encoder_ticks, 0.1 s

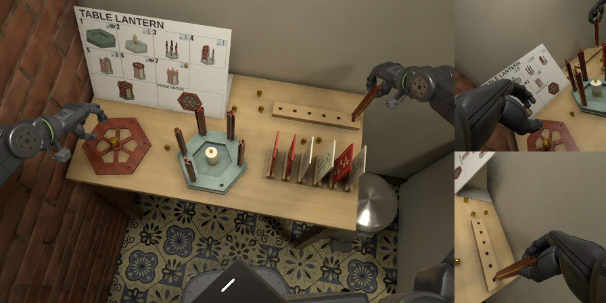R joints 87 61 -115 75 101 -26 -7, 595 -399 210, 0 0 -100, 96 28 0, 10, tips 13 25 105, 21 48 106, 6 47 105, -8 34 53, -18 34 48. L joints 86 72 -107 98 113 -25 -17, 532 298 260, 3 -27 -96, -88 45 -15, 30, tips 12 -18 105, 20 -60 105, 6 -61 105, -8 -34 55, -18 -33 50. Torso joints 878. Base. Camera 151 25 1063, 34 -3 -94, -9 -100 0
3037,2744,744,2900,3194,1750,1969,10,13,25,105,21,48,106,6,47,105,-8,34,53,-18,34,48,3024,2872,826,3161,3329,1768,1852,30,12,-18,105,20,-60,105,6,-61,105,-8,-34,55,-18,-33,50,878,0,0,2048

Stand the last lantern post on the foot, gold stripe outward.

3111,2775,719,3019,3089,1714,2085,0,13,29,104,20,45,105,5,46,105,-8,34,52,-18,34,48,3023,2872,826,3161,3330,1769,1850,29,12,-19,105,20,-60,105,6,-61,105,-8,-33,55,-18,-33,50,878,0,0,2048
